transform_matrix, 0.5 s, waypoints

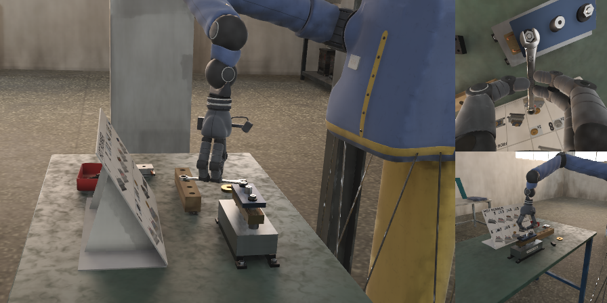R 683 151 139, 6 8 -100, 58 81 10, 5, tips 0 -14 159, 15 13 161, -15 14 162. Base. Camera 1183 1357 604, -39 -88 -29, -92 39 5
matrix: -0.809 0.585 0.057 0.683 0.587 0.805 0.080 0.151 0.001 0.098 -0.995 0.139; gripper: 0.005; thumb: 0.000 -0.014 0.159; index: 0.015 0.013 0.161; middle: -0.015 0.014 0.162
base: 0.000 0.000 0.000

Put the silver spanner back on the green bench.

matrix: -0.849 0.526 0.051 0.686 0.528 0.845 0.086 0.155 0.003 0.100 -0.995 0.139; gripper: 0.000; thumb: 0.000 -0.012 0.156; index: 0.015 0.008 0.159; middle: -0.015 0.009 0.159
